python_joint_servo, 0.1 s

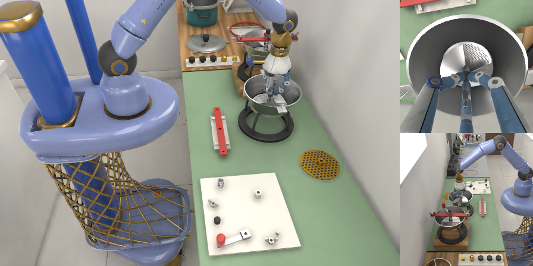R joints -13 37 -11 93 7 50 -51, 565 37 156, 2 -2 -100, 64 77 0, 10, tips 0 -13 146, 10 6 146, -12 7 147. Torso joints 595. Base. Camera 234 -757 755, 6 71 -70, 100 -9 -1
arm.servo_j([-0.222, 0.644, -0.193, 1.623, 0.125, 0.873, -0.888])
arm.gripper.move(0.010)
arm.move_thumb(0.000, -0.013, 0.146)
arm.move_index(0.010, 0.006, 0.146)
arm.move_middle(-0.012, 0.007, 0.147)
torso.move(0.595)
base.move(0.000, 0.000, 0.000)

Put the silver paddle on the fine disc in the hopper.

arm.gripper.move(0.018)
arm.move_thumb(0.000, -0.020, 0.146)
arm.move_index(0.017, 0.010, 0.146)
arm.move_middle(-0.018, 0.010, 0.147)
